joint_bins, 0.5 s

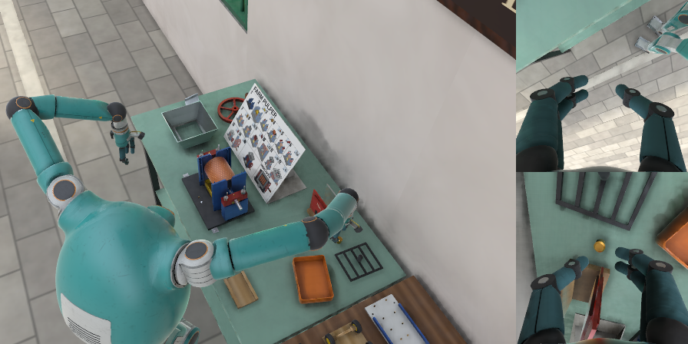R joints 96 73 -116 62 120 -56 -163, 545 -511 74, 8 -2 -100, -95 29 -8, 38, tips 0 -28 145, 12 27 147, -12 27 147. L joints 118 90 -115 117 -78 67 -111, 402 340 169, 0 0 -100, -90 -43 0, 39, tips 0 29 145, 12 -28 147, -12 -28 147. Torso joints 467. Base. Camera -465 -634 1581, 57 27 -77, 47 -88 4

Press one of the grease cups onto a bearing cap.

109 117 136 109 133 134 118 77 128 128 128 128 128 128 128 128 128 128 128 128 128 128 128 128 80 128 128 128 128 128 128 128 128 128 128 128 128 128
